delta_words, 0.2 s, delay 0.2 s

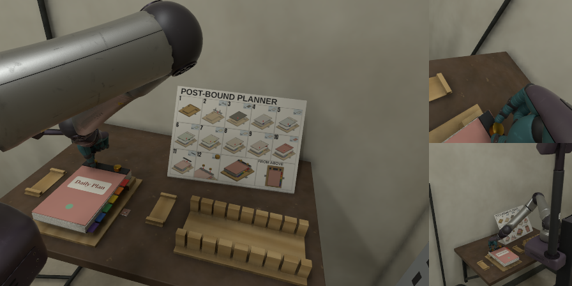R -336 512 667, -2 100 7, -24 -8 97, 6, tips 11 32 124, 16 61 125, 7 45 63, -10 43 56, -22 42 51. Base. Camera 592, 4 53 84, 100 -7 0

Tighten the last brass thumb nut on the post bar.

R right 4 down 2 away 1 cw 6 close 6t513537482i506465481m500500500r500500500l500500500 B500500500
